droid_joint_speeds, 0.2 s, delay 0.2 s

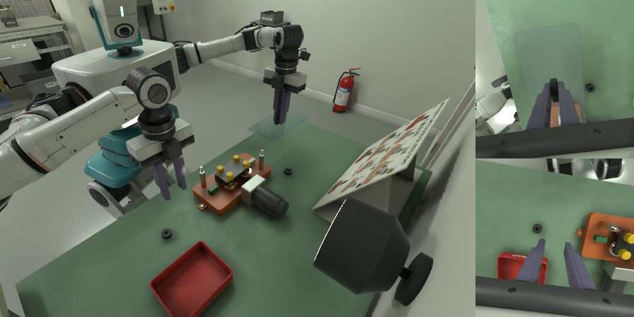R joints 102 54 -80 120 -73 104 -95, 367 -218 145, -1 -1 -100, 29 96 -1, 36. L joints 103 39 -86 89 -79 102 125, 492 206 151, 0 0 -100, 96 -29 0, 13. Torso joints 239. Base. Camera 692 -508 575, -35 69 -64, 89 45 -1

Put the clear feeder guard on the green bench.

[0.11, -0.64, -0.14, -0.44, -0.01, -0.11, 0.19, 0.72, -0.13, 0.25, -0.07, -0.27, -0.18, -0.10, -0.55, 0.93, -0.001, 0.000, 0.000, 0.00]
